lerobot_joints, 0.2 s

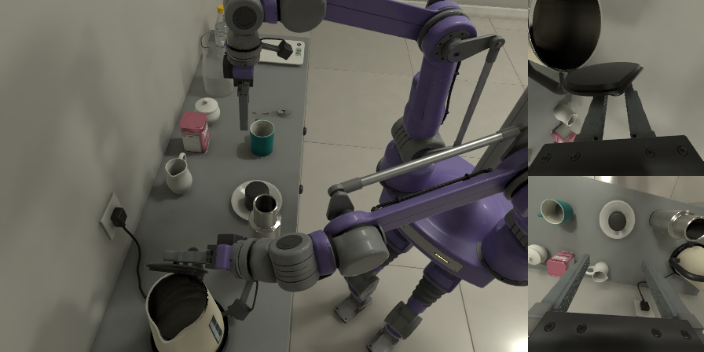R joints 31 6 68 4 84 7, 375 -401 362, 0 -1 -100, 62 78 0, 80. L joints -22 33 93 52 36 -129, 669 -221 290, 53 -73 -43, 58 -6 81, 23. Torso joints 296. Camera 755 127 936, -40 -48 -78, -78 62 2
{"right_j1.pos": 31.3, "right_j2.pos": 5.7, "right_j3.pos": 68.1, "right_j4.pos": 3.6, "right_j5.pos": 83.5, "right_j6.pos": 7.1, "right_grip.pos": 100, "left_j1.pos": -21.8, "left_j2.pos": 32.7, "left_j3.pos": 92.5, "left_j4.pos": 52.1, "left_j5.pos": 36.0, "left_j6.pos": -128.6, "left_grip.pos": 29, "t1.pos": 296.1}

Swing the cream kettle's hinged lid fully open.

{"right_j1.pos": 31.3, "right_j2.pos": 5.7, "right_j3.pos": 68.1, "right_j4.pos": 3.6, "right_j5.pos": 83.5, "right_j6.pos": 7.1, "right_grip.pos": 100, "left_j1.pos": -22.1, "left_j2.pos": 32.4, "left_j3.pos": 92.9, "left_j4.pos": 51.5, "left_j5.pos": 35.1, "left_j6.pos": -129.3, "left_grip.pos": 25, "t1.pos": 296.1}
